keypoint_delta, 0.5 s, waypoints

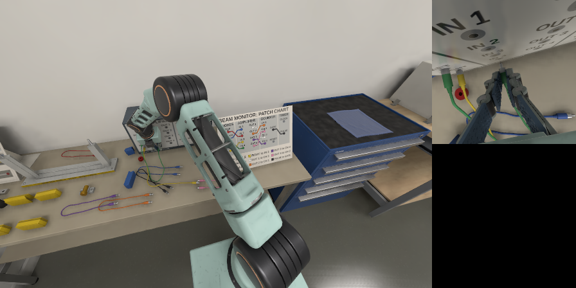R -325 634 586, -8 93 36, 98 0 22, 11. Base. Head -14 46. Camera 706, 0 72 70, 100 0 0

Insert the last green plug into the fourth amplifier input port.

R496499520510500504489500500 B500499500 E500500
